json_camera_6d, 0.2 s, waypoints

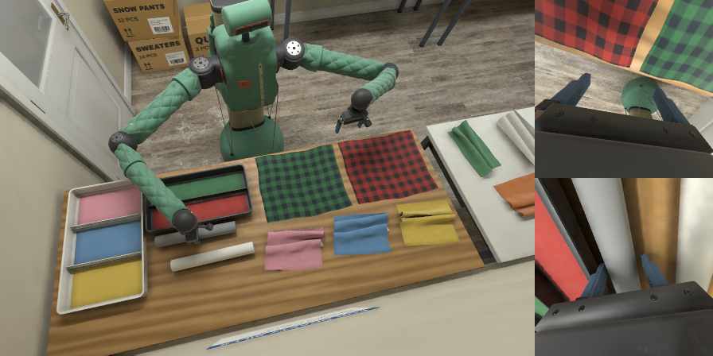R -320 255 1250, -1 43 90, 20 89 -42, 59. L 401 -249 1369, -1 43 90, -96 25 -13, 110. Base. Camera 1272, 1 -43 -90
{"right": {"position": [-0.320, 0.255, 1.250], "rotation": [0.980, -0.178, 0.095, 0.201, 0.886, -0.418], "gripper": 0.059}, "left": {"position": [0.401, -0.249, 1.369], "rotation": [0.285, 0.867, -0.408, -0.958, 0.255, -0.128], "gripper": 0.110}, "base": [0.000, 0.000, 0.000]}

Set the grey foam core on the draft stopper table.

{"right": {"position": [-0.320, 0.256, 1.253], "rotation": [0.979, -0.178, 0.095, 0.201, 0.886, -0.419], "gripper": 0.059}, "left": {"position": [0.401, -0.249, 1.369], "rotation": [0.285, 0.867, -0.409, -0.958, 0.255, -0.128], "gripper": 0.110}, "base": [0.000, 0.000, 0.000]}
